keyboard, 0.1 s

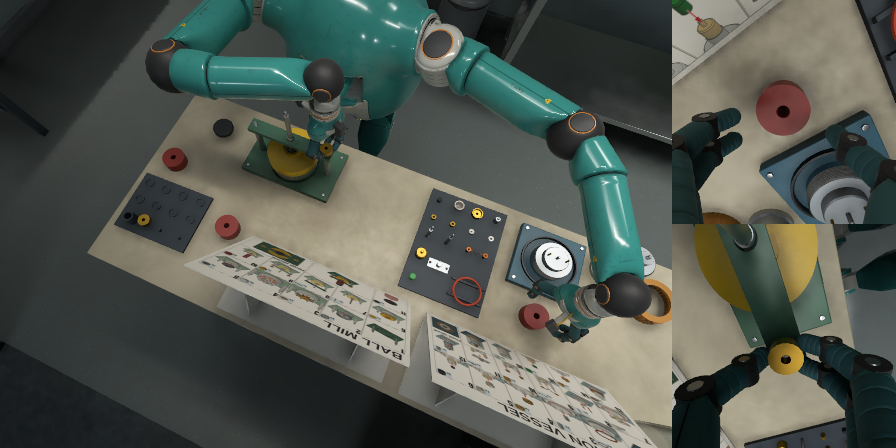R -23 774 466, -1 100 1, 64 -1 77, 21, tips 0 -19 146, 12 19 146, -12 18 146. L 466 851 101, 0 100 0, -51 0 86, 73, tips 0 45 145, 12 -45 146, -12 -45 146. Base. Camera 917, 0 94 34, 100 0 0

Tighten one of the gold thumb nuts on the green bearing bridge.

R> e3 x15
